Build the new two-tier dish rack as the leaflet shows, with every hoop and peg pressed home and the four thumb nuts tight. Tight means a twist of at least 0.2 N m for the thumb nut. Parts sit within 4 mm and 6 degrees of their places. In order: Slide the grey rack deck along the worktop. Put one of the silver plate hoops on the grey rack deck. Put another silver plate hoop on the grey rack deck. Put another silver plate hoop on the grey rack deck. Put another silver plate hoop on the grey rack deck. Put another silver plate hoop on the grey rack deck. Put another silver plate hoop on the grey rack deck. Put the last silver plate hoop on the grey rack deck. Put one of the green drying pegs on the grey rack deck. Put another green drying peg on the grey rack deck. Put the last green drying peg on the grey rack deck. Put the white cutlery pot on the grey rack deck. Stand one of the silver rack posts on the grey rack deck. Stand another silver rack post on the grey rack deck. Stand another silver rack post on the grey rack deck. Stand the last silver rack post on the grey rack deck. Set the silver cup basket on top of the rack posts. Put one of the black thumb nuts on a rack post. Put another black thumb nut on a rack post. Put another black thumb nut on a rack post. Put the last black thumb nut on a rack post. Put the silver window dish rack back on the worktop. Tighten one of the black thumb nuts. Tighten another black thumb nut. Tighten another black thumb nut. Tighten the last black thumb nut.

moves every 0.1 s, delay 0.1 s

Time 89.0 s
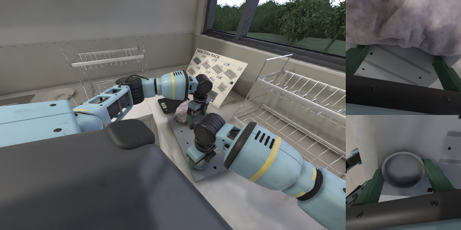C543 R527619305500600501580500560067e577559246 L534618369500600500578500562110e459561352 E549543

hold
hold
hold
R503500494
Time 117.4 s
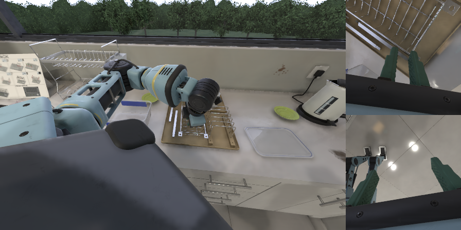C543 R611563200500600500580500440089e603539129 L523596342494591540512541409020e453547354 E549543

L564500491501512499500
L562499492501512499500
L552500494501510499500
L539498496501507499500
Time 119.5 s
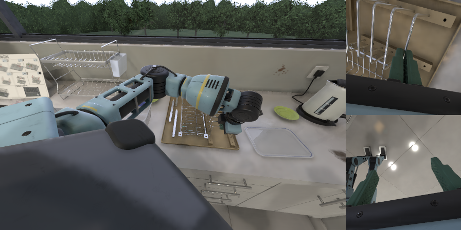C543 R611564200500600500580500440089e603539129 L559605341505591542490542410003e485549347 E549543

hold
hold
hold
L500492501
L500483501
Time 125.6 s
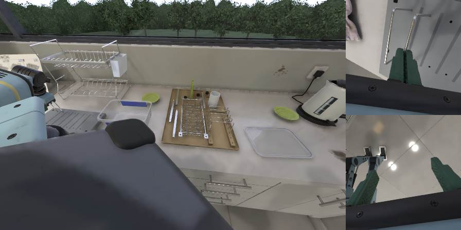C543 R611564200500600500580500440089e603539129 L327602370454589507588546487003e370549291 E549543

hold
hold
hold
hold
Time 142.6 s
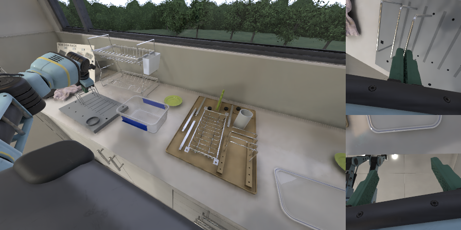C543 R614563244500600500597500474089e634539176 L365596407458587524576549457003e392546317 E526543

L500511502
L500506501
hold
hold
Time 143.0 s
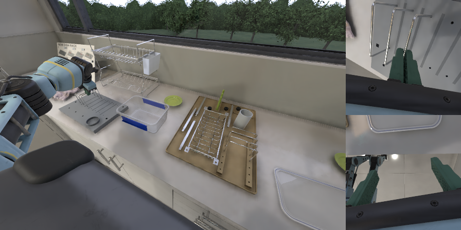C543 R614563244500600500597500474089e634539176 L366601408458587524576549457003e394548318 E526543

L501506501
L501512501
L500512501
L500509501
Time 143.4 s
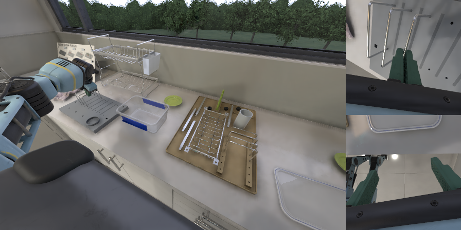C543 R614563244500600500597500474089e634539176 L366604408457587524576549457003e394549319 E526543

hold
L500509502
hold
hold
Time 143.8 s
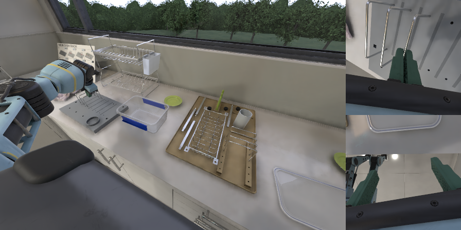C543 R614564244500600500597500474089e633539177 L366604409457587524576549457003e394549319 E526543

L500504502
L500500502
L500499502
hold
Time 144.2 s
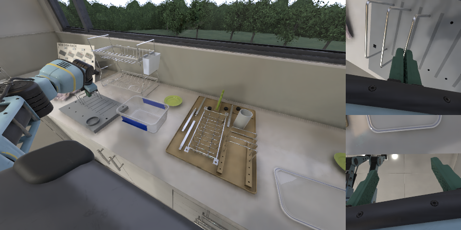C543 R614564244500600500597500474089e634539176 L366604408458587524576549457003e394549318 E526543

hold
L500500502500501500517
hold
L500501501
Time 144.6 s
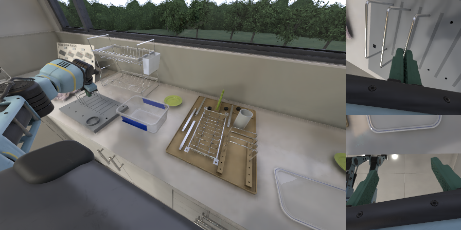C543 R614563244500600500597500474089e634539176 L366604408458588524576548456005e394549319 E526543

hold
hold
hold
hold
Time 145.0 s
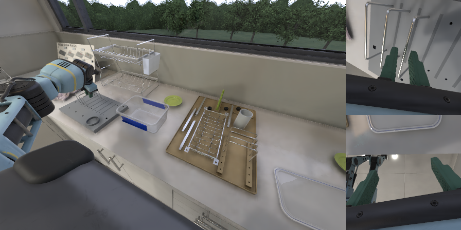C543 R614563244500600500597500474089e634539176 L366604409458587524576548456020e394549319 E526543

hold
hold
hold
hold
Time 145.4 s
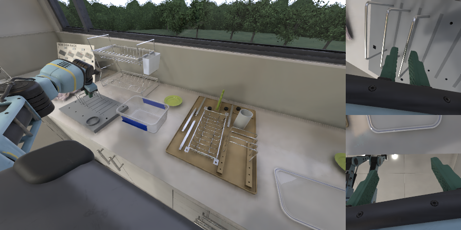C543 R614563244500600500597500474089e634539176 L366604409458587524576548456020e394549319 E526543

hold
hold
hold
L504485498
L511472496
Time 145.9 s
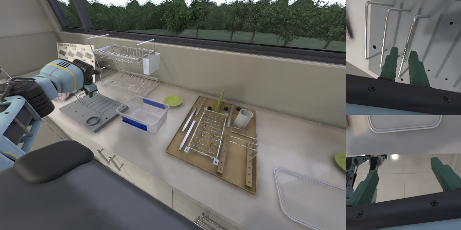C543 R614563244500600500597500474089e634539176 L366602408458587524576548456020e393548318 E526543

L524477489499504499500e483487488
L535489482498507499500
L541495479498509499500
L549499476497511498500
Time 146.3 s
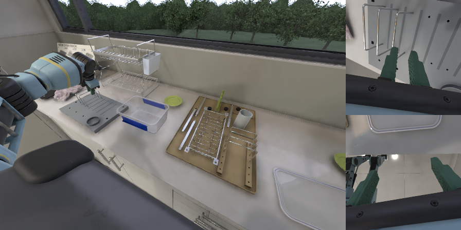C543 R614564244500600500597500474089e634539176 L380595402461588526572547448020e385545312 E526543

L556500474496512498500
L559501473496512498500
L560501472497512498500e498497499
L560501472497513498500
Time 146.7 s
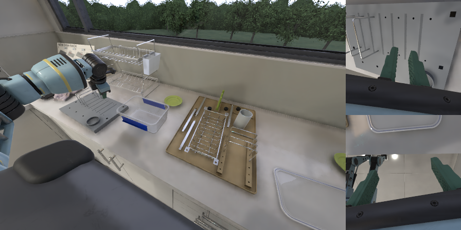C543 R614564244500600500597500474089e634539176 L402595391467590529563543436020e382545309 E526543

L561501472497513498500
L560501473498513499500
L559501473498513499500
L559500473499513499500
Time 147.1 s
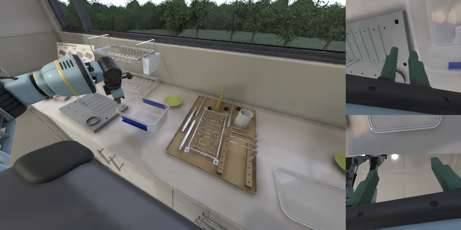C543 R614563244500600500597500474089e634539176 L432594377476591532548540422020e385544312 E526543

L559501473500513499500e519497515
L559501472500513499500e521496516
L558500472500513499500e527497518
L558500473500513499500
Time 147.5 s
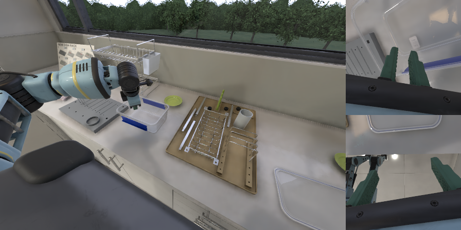C543 R614563244500600500597500474089e634539176 L454594367482591536534540415020e391543317 E526543

L558500474500513499500
L557502472500513500500
L557502471500513500500e543498518
L559500472500513499500e545496516
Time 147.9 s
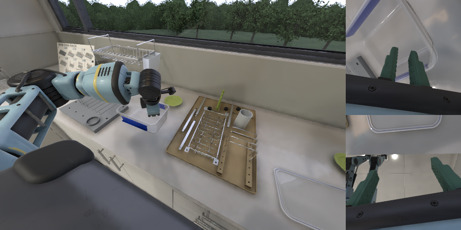C543 R614564244500600500597500474089e634539176 L480595354490591540516541410020e406544325 E526543

L560498472500513499500e549498513
L560498473500512499500e553499510
L560501473500512499500e553500507
L559502473500513500500e553501504
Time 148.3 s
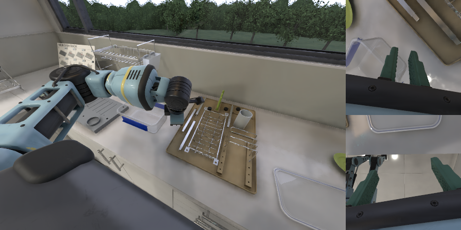C543 R614564245500600500597500474089e634539176 L507595342499591541499541409020e428543331 E526543

L558500473500513499500e553500499
L557501472500513499500e552501495
L558501472501513499500e551501492
L558502472501513499500e552501488
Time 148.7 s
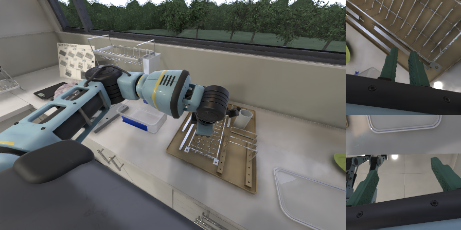C543 R614564244500600500597500474089e634539176 L533595330507591541481541411020e452543331 E526543

L559500473500513499500e551500484
L557499474500513499500e547500482
L551499475501512499500
L541499479501509499500
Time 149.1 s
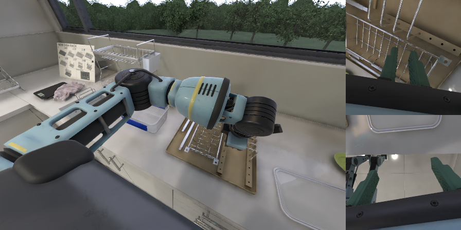C543 R614564244500600500597500474089e634539176 L561595316516591539463542417020e479543322 E526543

L529499485500507499500
L514500493
hold
hold
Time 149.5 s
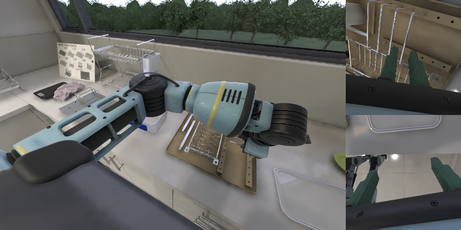C543 R614563244500600500597500474089e634539176 L568595312519591538458542420020e485544318 E526543

hold
L502510504
L503521508
L503523509
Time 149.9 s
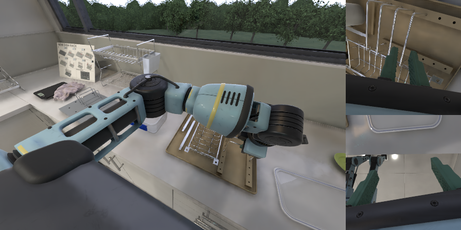C543 R614563244500600500597500474089e634539176 L569598313519591538458542420020e485545318 E526543

L503518507
L502509503
hold
hold
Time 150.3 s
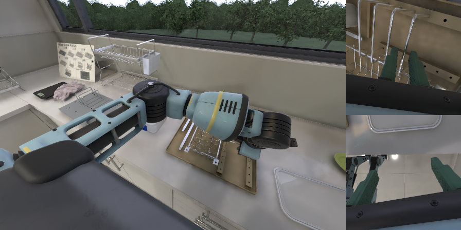C543 R614563244500600500597500474089e634539176 L570604315519591538458542420020e486549318 E526543

L499500500500500500480
hold
L500500501
hold
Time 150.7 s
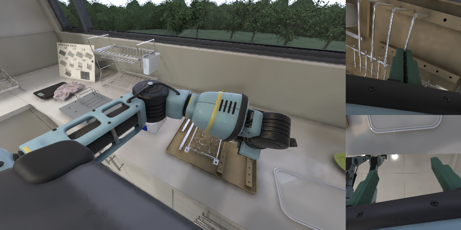C543 R614563244500600500597500474089e634539176 L570604315519591538458542420003e486549318 E526543

hold
hold
L501492500
L501484500e500488500
L500477500
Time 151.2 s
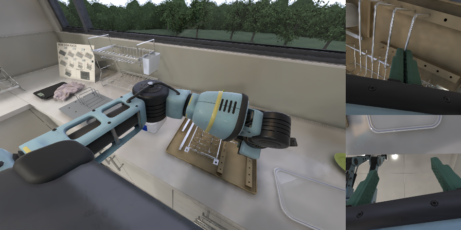C543 R614563244500600500597500474089e634539176 L570603316519591538458542420003e486548318 E526543

L500474500
L500476500
L500480500
L500488500
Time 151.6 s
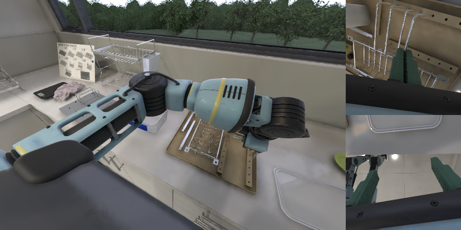C543 R614564244500600500597500474089e634539176 L570593316520591538458542420003e486542318 E526543

hold
hold
hold
L485497507500497500500
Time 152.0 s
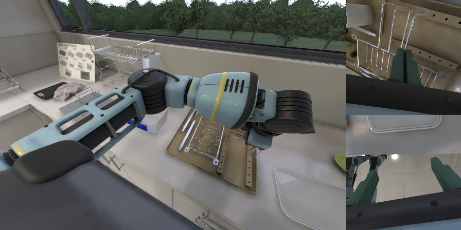C543 R614564244500600500597500474089e634539176 L570589316519591538458542420003e486541318 E526543

L469494514499493500500
L455492520498489500500e464494519
L445491524498487501500e456493520
L440490526498487501500e450494519
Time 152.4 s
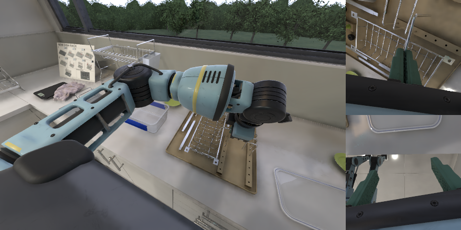C543 R614564244500600500597500474089e634539176 L555587323515591539469541415003e476540323 E526543

L438490527497487501500e446495516
L438489527497486501500
L438489527498486501500
L438490527498486502500
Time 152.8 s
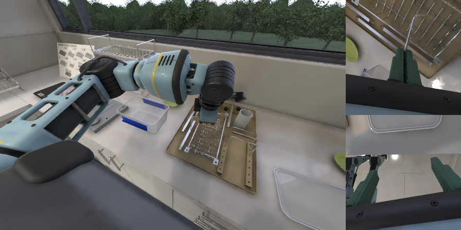C543 R614564244500600500597500474089e634539176 L528582334507592537487538408003e452538331 E526543

L438489527498486502500e445497500
L439490527498486501500e447496496
L440491526498486501500e451498493
L441493527498486501500e453499490
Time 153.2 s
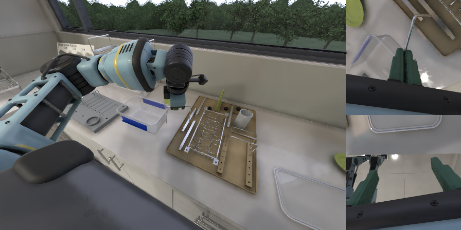C543 R614564244500600500597500474089e634539176 L501577346498594535506535407003e428537331 E526543

L440495527499486501500e454501487
L439497527500486502500e457501485
L438498526500486502500
L439499526501487502500
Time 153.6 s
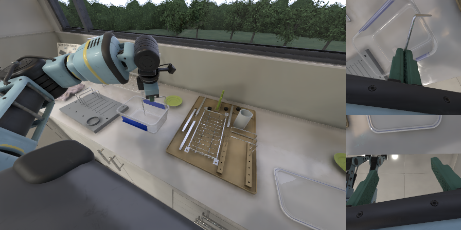C543 R614564244500600500597500474089e634539176 L474576358489594532525534409003e408537325 E526543

L440498527501487501500
L440499527501486501500
L440499527502486502500
L441501527502486502500e479502485
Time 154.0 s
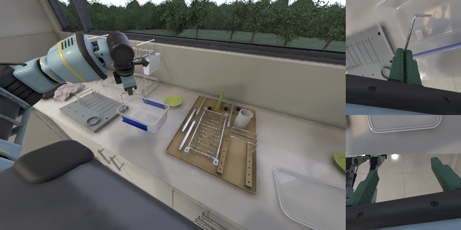C543 R614564244500600500597500474089e634539176 L447575370481593530543536417003e393539318 E526543

L442502526502486502500e482500486
L445503525502488502500
L448505524502489502500
L447512524503488502500
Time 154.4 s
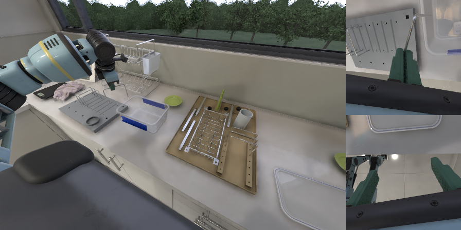C543 R614563244500600500597500474089e634539176 L421576382473592528557539428003e385540312 E526543

L445518525504488502500
L444521526504488502500
L445521526504487502500
L446521525504488502500e504502504
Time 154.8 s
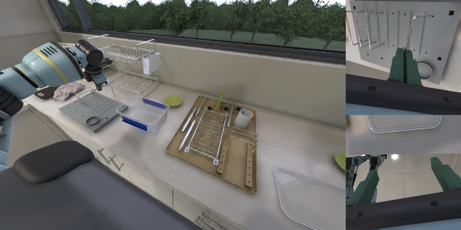C543 R614563244500600500597500474089e634539176 L396584393465590526569543442003e382543309 E526543

L449521523503489502500
L461520518503492501500
L475521513502495501500
L489512507
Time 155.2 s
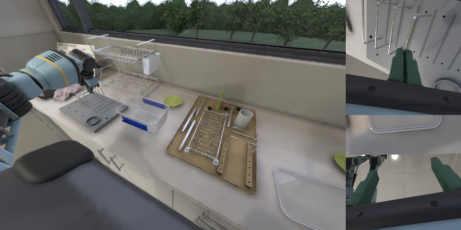C543 R614564244500600500597500474089e634539176 L376593401460588523576547455003e385545312 E526543

L498504503501499501500
hold
hold
hold
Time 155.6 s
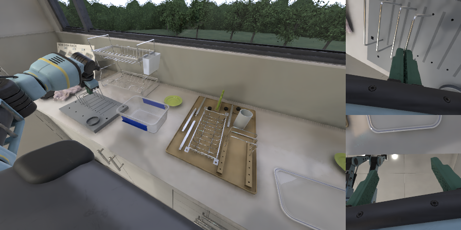C543 R614564244500600500597500474089e634539176 L374596403458588524576548456003e387546313 E526543

L501500500
L501502500
L501507502500500499500
L501512503
L501512503
L500509501
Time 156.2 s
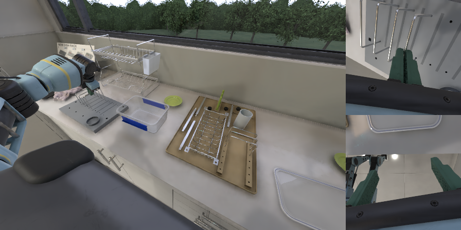C543 R614564244500600500597500474089e634539176 L375598403459588524577547456003e387547314 E526543

L501505501500501500500
hold
hold
L501506501
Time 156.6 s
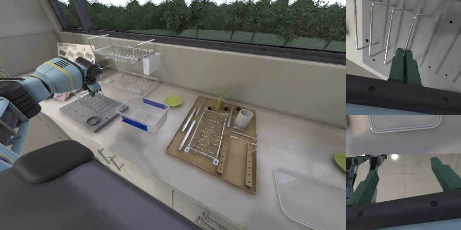C543 R614564244500600500597500474089e634539176 L375601404459588523576547456003e388548314 E526543

L501511501
L500512500
L500509500
L500509501500500499500
